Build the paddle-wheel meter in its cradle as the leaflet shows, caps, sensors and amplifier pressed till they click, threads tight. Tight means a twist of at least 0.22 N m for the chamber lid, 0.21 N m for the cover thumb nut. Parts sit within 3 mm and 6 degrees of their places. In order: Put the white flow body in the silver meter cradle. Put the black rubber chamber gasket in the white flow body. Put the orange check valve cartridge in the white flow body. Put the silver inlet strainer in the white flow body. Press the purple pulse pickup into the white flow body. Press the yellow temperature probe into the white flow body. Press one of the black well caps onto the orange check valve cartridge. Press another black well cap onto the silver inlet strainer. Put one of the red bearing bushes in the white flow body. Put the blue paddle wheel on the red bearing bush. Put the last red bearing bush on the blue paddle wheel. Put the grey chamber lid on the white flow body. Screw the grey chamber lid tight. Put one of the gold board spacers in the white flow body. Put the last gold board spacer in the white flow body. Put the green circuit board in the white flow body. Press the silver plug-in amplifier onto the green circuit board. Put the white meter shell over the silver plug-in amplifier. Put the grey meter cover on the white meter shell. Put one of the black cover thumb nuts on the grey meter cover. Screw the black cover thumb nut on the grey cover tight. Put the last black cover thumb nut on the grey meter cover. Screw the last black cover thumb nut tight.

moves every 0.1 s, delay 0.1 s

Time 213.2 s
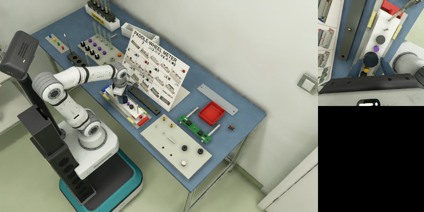C556 R451827486500600500480500402055e390727430

R500499500500445500500
R500500500500465500500
R500500500500486500500
hold
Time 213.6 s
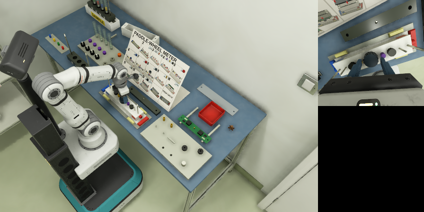C556 R451826486500600500548500413055e390727430

hold
R500500500500501500483
hold
hold
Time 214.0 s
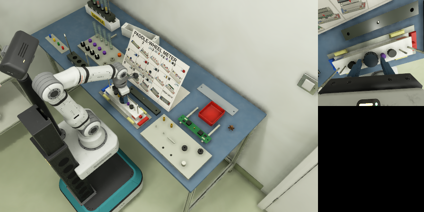C556 R451826486500600500550500413055e390727430

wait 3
R500500500500500500496
hold
hold
R500500500500523500500
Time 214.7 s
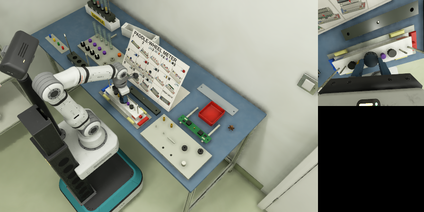C556 R451826486500600500550500413042e390727430

R500501500500546500500
R500501500500557500500
R500501500500557500500
R500500500500558500500
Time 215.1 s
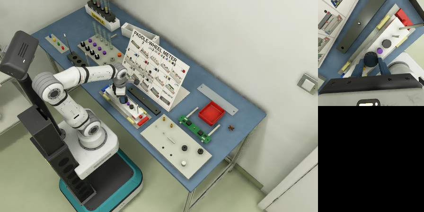C556 R451826486500600500490500400042e390727430

R500500500501558500500
R500500500501558499500
R500500500500558500500
R500500500500558500500
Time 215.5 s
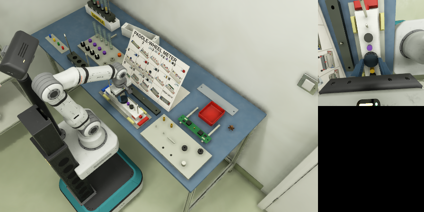C556 R451827486501600501420501440042e390727429

R500500500500559500500
R500500500501559500500
R500501500501558500500
R500501500501558500500
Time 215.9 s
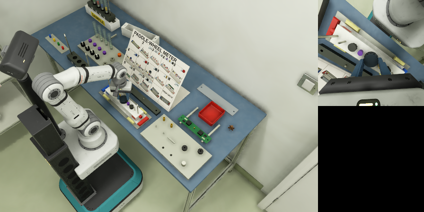C556 R451827486501600500402501519042e390727429

R500500500500558500500
R500500500500558500500
R500500500501558500500
R500500500501558500500
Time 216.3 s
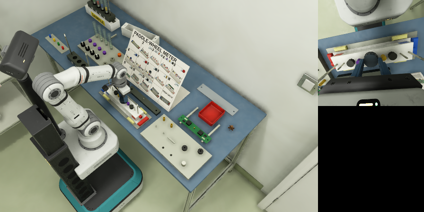C556 R451827486501600499447501585042e390727429

R500500500501558500500
R500500500501558500500
R500500500501558500500
R500500500501558500500
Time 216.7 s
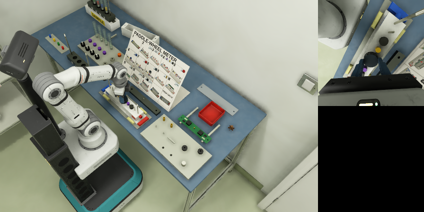C556 R451827486501600499527501596042e391727430

R500500500501558500500
R500500500501558500500
R500500500501559500500
R500500500501559499500
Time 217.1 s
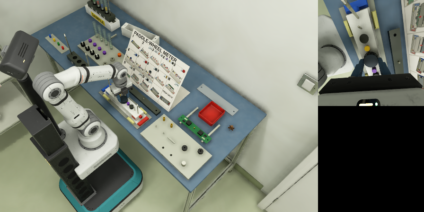C556 R451827486500600499589501545042e391726430

R500500500500558499500
R500500500500558500500
R500500500501554500500
R500500500501535500500
